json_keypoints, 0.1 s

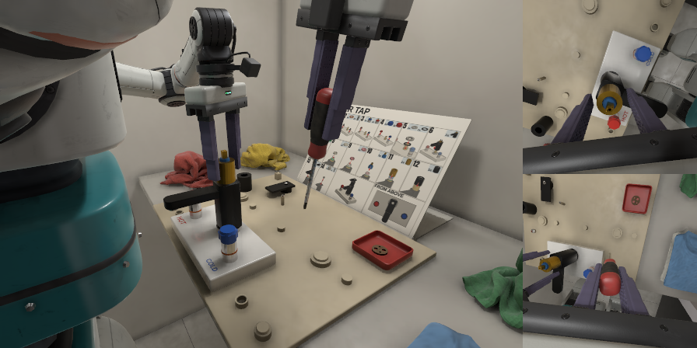R 395 -112 303, 0 21 -98, 0 -98 -21, 29. L 332 99 187, 2 0 -100, -88 -47 -1, 62. Base. Camera 117 -397 382, 49 79 -36, 85 -53 -2
{"right": {"points": [395.5, -137.0, 419.8, 395.2, -87.8, 307.7, 395.3, -135.3, 297.4]}, "left": {"points": [329.7, 99.7, 306.9, 295.9, 79.9, 186.4, 368.0, 118.5, 187.5]}, "base": [0.0, 0.0, 0.000]}

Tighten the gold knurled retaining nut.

{"right": {"points": [395.5, -137.0, 420.1, 395.2, -101.6, 305.0, 395.2, -121.5, 300.7]}, "left": {"points": [329.7, 99.6, 307.0, 295.8, 80.0, 186.4, 368.0, 118.3, 187.5]}, "base": [-0.2, 0.0, 0.000]}
